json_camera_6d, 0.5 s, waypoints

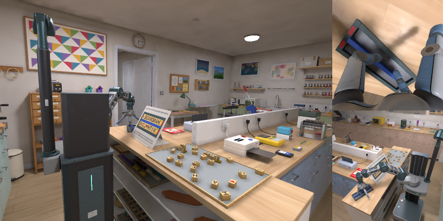R -370 144 1685, -3 99 13, -24 -13 96, 49, tips 0 -34 157, 124 0 138, 0 34 158, -124 0 138. Base. Camera 417, 3 -99 -13
{"arm": {"position": [-0.370, 0.144, 1.685], "rotation": [-0.970, 0.002, -0.243, -0.241, -0.130, 0.962], "gripper": 0.049, "thumb": [0.000, -0.034, 0.157], "index": [0.124, 0.000, 0.138], "middle": [0.000, 0.034, 0.158], "ring": [-0.124, 0.000, 0.138]}, "base": [0.000, 0.000, 0.000]}

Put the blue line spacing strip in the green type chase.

{"arm": {"position": [-0.372, 0.170, 1.687], "rotation": [-0.970, 0.002, -0.242, -0.240, -0.130, 0.962], "gripper": 0.049, "thumb": [0.000, -0.034, 0.158], "index": [0.124, 0.000, 0.138], "middle": [0.000, 0.034, 0.158], "ring": [-0.124, 0.000, 0.138]}, "base": [-0.001, 0.000, 0.000]}
